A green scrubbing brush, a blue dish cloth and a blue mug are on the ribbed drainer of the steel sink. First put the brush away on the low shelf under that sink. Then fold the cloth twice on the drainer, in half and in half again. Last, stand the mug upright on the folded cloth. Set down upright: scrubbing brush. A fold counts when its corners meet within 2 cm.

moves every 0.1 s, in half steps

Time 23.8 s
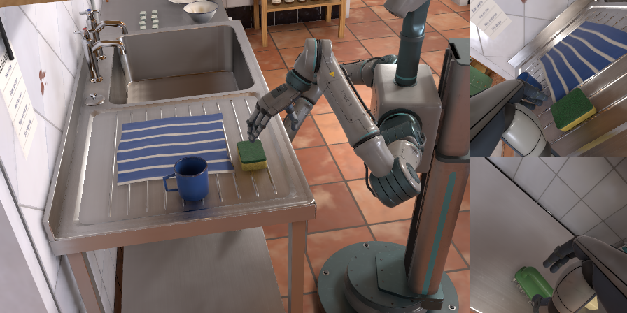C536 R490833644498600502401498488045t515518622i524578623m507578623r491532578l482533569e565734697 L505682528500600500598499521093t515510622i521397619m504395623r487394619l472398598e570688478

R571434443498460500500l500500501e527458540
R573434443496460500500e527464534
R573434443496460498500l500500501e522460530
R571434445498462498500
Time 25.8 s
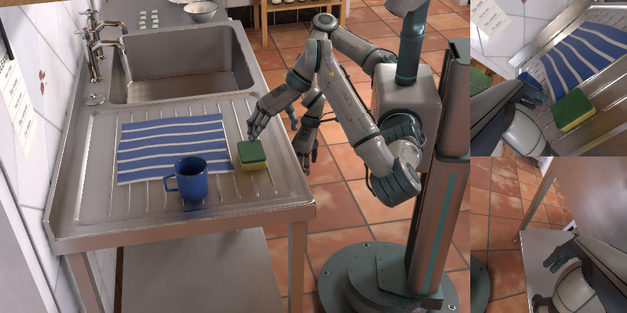C536 R540764598513599510446515417045t515518622i524578623m507578623r491531578l482532570e561686695 L505682528500600500598499521093t515510622i521397619m504395623r487394619l472398598e570687478

hold
hold
R500494500 L500494500
R500484500e500482498 L500484500e500484500
R500474500e498470498 L500472500e500472500
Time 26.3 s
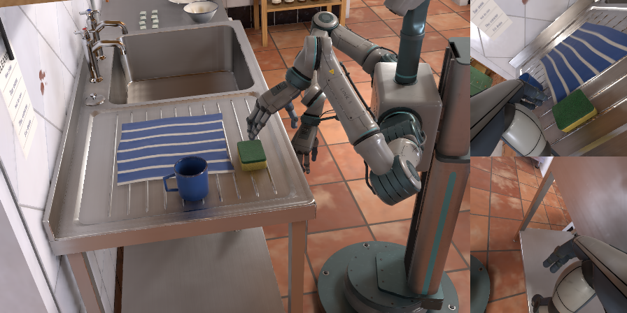C536 R540762598513599510446515417045t515518622i524578623m507578623r491531578l482532570e561685696 L504679528501600500598499521093t515510622i521397619m504395623r487394619l472398598e570686478

R500464500e498460498 L500462500e500462500
R500456500e500458500 L500456500e500456500
R500444500e502452500 L500446500e500448502
R500448500e502452500 L500448500e500450502
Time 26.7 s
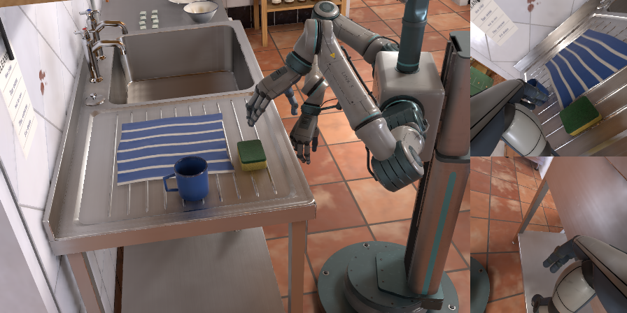C536 R540751598513599510446515417045t515518622i524578623m507578623r491531578l482532570e561675696 L504669528501600500598499521093t515510622i521397619m504395623r487394619l472398598e570676478

R500452500e502454500 L500450500e500454502
R500460500e500460498 L500458500e500460500
R500464500e498462498 L500464500e500464498
R500458500e498458500 L500460500e500460500
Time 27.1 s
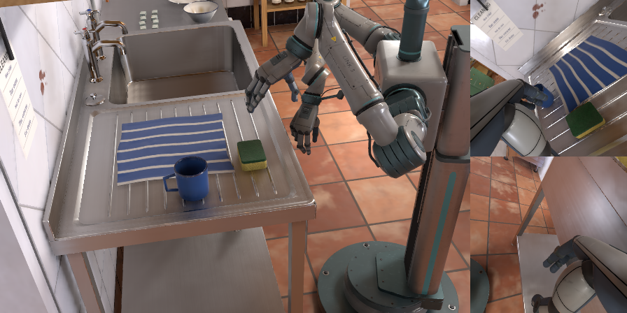C536 R540742598513599510446515417045t515518622i524578623m507578623r491531578l482532570e561666696 L504659528500600500598499521093t515510622i521397619m504395623r487394619l472398598e570667478

R500454500e500456500 L500456500e500456500
R500456500e500456498 L500456500e500456500
R500458500e500458498 L500458500e500458500
R500458500e500458500 L500458500e500458500
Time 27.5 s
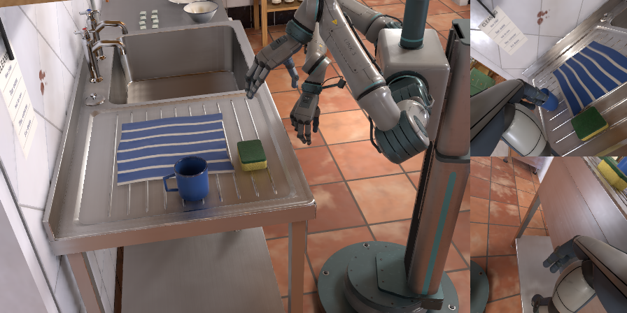C536 R540732598513599510446515417045t515518622i524578623m507578623r491531578l482532570e561656696 L504650528500600500598499521093t515510622i521397619m504395623r487394619l472398598e570657478

R500460500e498458500 L500460500e500458500
R500458500e498456498 L500456500e500456500
R500454500e500454498 L500454500e500454500
R500456500e500456500 L500458500e500456500
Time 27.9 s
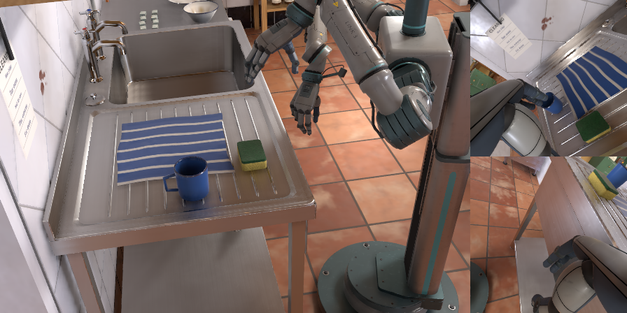C536 R540723598513599510446515417045t515518622i524578623m507578623r491531578l482532570e561647696 L504640528500600500598499521093t515510622i521397619m504395623r487394619l472398598e570648478

R500458500e498458500 L500458500e502458500
R500464500e498460498 L500464500e502460498
R500474500e496466498 L500474500e502470498
R500484500e496480498 L500484500e500482500
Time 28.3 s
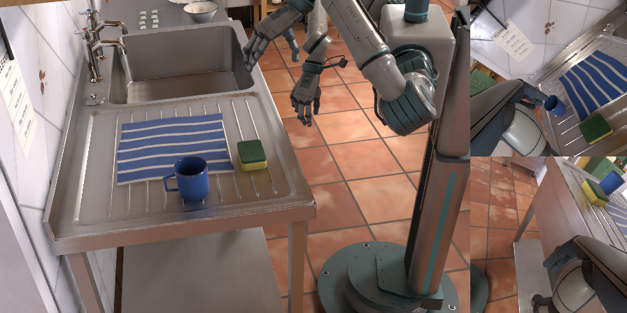C536 R540716598513599510446515417045t515518622i524578623m507578623r491531578l482532570e561638695 L505633528500600500598500521093t515510622i521397619m504395623r487394619l472398598e570640478

L500494500
hold
hold
hold
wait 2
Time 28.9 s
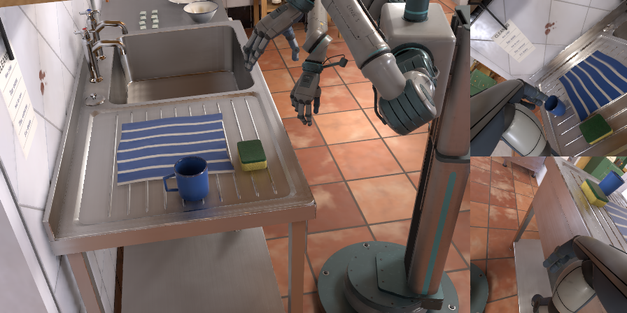C536 R540716598513599510446515417045t515518622i524578623m507578623r491531578l482532570e561638695 L505633528500600500598499521093t515510622i521397619m504395623r487394619l472398598e570639478

Li501500500m501500500r500513503l500504502
Li502500500r500539500l501523507
Li502500500m502500500r502564478l505550499
Lr503556462l508558479
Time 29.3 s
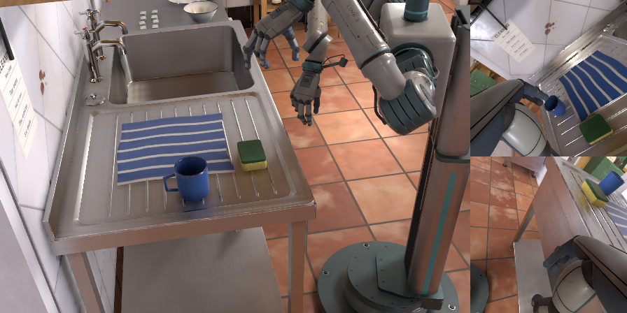C536 R540716598513599510446515417045t515518622i524578623m507578623r491531578l482532570e561638695 L505633528500600500598499521093t515510622i523397619m506395623r489448611l474436604e570639478

Lr503533461l508542471
Lr501511480l505520474
Lr501503491l502506490
Rt500503500i500497500m500497500 Lt500496500i500503501m500503500r501501495l502503492
